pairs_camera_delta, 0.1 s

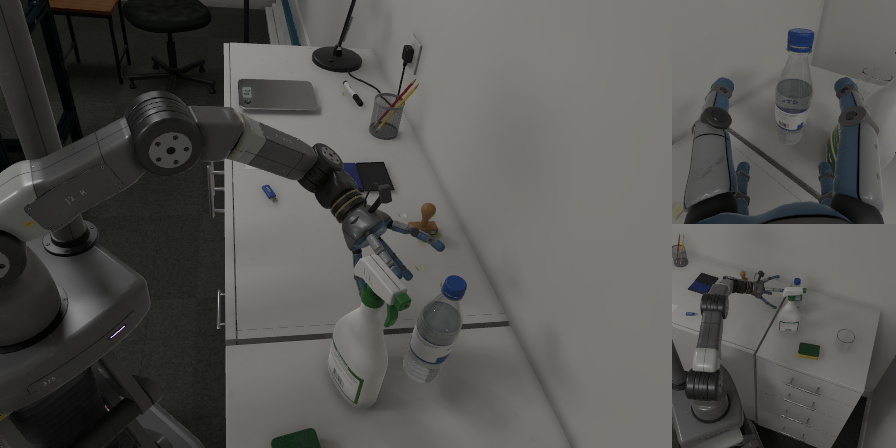R 106 80 808, 60 77 -24, -77 63 12, 126, tips 0 -73 123, 73 0 123, 0 73 123, -73 0 124. Camera 723, 12 -74 -66

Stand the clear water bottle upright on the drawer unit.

position x=-8 y=-24 z=+14 rotation rx=+0.0 ry=+0.1 rz=+0.1 thumb thumb_x=+0 thumb_y=+0 thumb_z=+0 index index_x=+0 index_y=+0 index_z=+0 middle middle_x=+0 middle_y=+1 middle_z=+0 ring ring_x=+0 ring_y=+0 ring_z=+0
